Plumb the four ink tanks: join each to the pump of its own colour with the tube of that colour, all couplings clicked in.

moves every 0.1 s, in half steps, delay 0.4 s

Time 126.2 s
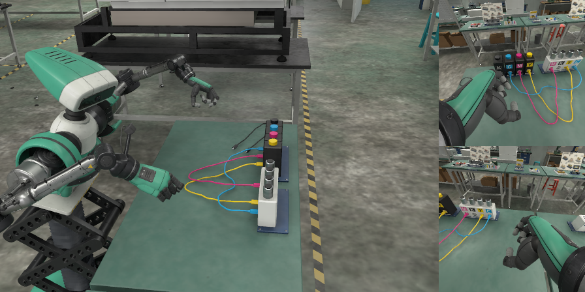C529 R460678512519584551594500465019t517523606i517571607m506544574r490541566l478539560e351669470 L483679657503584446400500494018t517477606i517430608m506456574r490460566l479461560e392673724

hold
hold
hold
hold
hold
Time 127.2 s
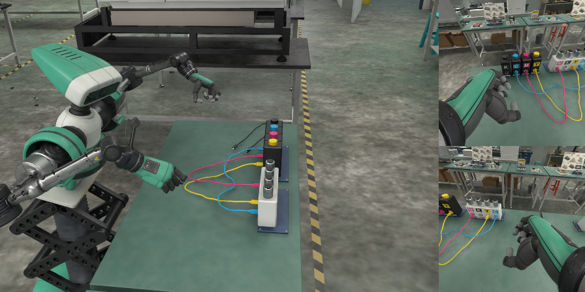C529 R461678520519584551593500465019t517523606i517571607m506544574r490541566l478539560e353669481 L485679665503584446400500494018t517477606i517430608m506456574r490460566l479461560e394673735

L584548495502532500500
L588560495504534498500
L586568497504532498500
L578574496502530498500
L572580494502528498500
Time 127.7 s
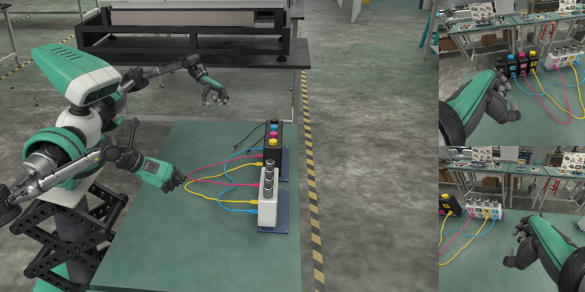C529 R461678520519584551593500464019t517523606i517571607m506544574r490541566l478539560e352669481 L495684664495585447400500509018t517477606i517430608m506456574r490460566l479461560e402674732

L566584494502526498500
L560588495502526498500e561526445
L550594499502522496500e551524449
L538596500502516496500e540524456
L526584501502508498500e526526465
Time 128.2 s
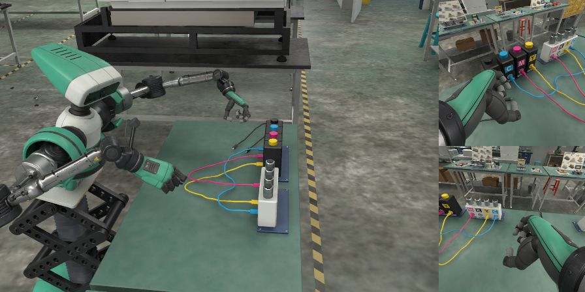C529 R461678520519584551593500464019t517523606i517571607m506544574r490541566l478539560e352669481 L515703663480586452407499537018t517477606i517430608m506456574r490460566l479461560e423680722

L518564501
L510534501
L504516498
hold
hold
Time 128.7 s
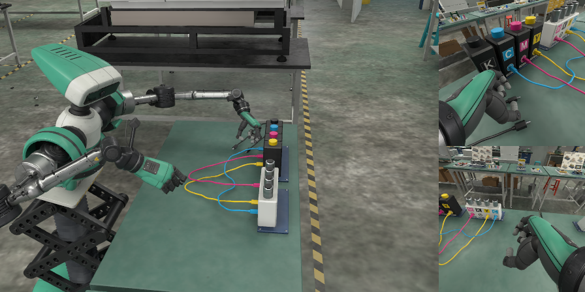C529 R461678520519584551593500464019t517523606i517571607m506544574r490541566l478539560e352669481 L526726663474586457414500551018t517477606i517430608m506456574r490460566l479461560e435687709

hold
L504516502t501495500i501505500
L506532504
L504536502i500505500
L500526502i500505500
L496514504t500499500i500505500
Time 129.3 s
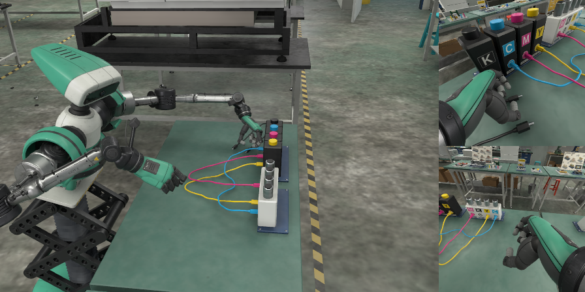C529 R461678520519584551593500465019t517523606i517571607m506544574r490541566l478539560e352669481 L527730663475587457414500551018t517477606i517430608m506456574r490460566l479461560e436689707

L494510504t500498500i501505500
L496510504t499497501i500504501
L496508504t499497501i500504501
Lt499497501i500504501
Lt500497499i501504498
